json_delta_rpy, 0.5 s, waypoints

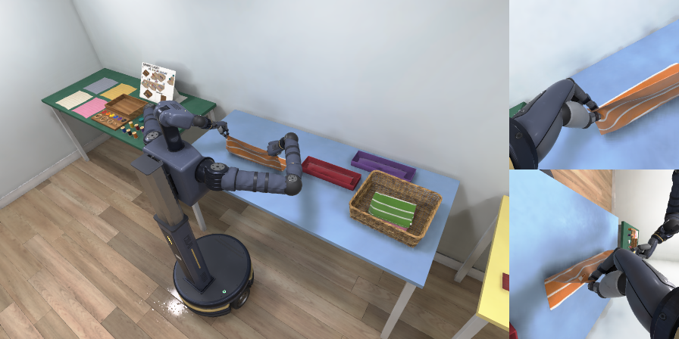R 525 -204 163, 52 28 -81, -63 77 -14, 0, tips 11 40 125, 17 51 126, 6 45 63, -11 43 56, -22 42 51. L 499 157 172, 15 -25 -96, -99 -3 -15, 0, tips 13 -40 125, 17 -51 126, 7 -45 63, -10 -43 56, -22 -42 51. Base. Camera -529 -1050 1336, 52 51 -69, 63 -77 -10

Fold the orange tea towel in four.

{"right": {"position": {"x": -27.7, "y": -3.5, "z": -29.8}, "thumb": {"thumb_x": 4.4, "thumb_y": 13.4, "thumb_z": -3.9}, "index": {"index_x": 1.9, "index_y": -12.5, "index_z": -4.6}, "middle": {"middle_x": 0.0, "middle_y": -0.3, "middle_z": 0.1}, "ring": {"ring_x": -0.2, "ring_y": 0.3, "ring_z": -0.3}, "little": {"little_x": 0.7, "little_y": -0.8, "little_z": 0.3}}, "left": {"position": {"x": -33.0, "y": -3.7, "z": -29.9}, "rotation": {"roll": -0.2, "pitch": 1.6, "yaw": 0.1}, "thumb": {"thumb_x": 3.2, "thumb_y": -13.7, "thumb_z": -4.5}, "index": {"index_x": 1.8, "index_y": 12.3, "index_z": -4.5}, "middle": {"middle_x": 0.0, "middle_y": -0.1, "middle_z": 0.0}, "ring": {"ring_x": -0.2, "ring_y": -0.3, "ring_z": -0.2}, "little": {"little_x": 0.4, "little_y": 0.0, "little_z": 0.0}}}
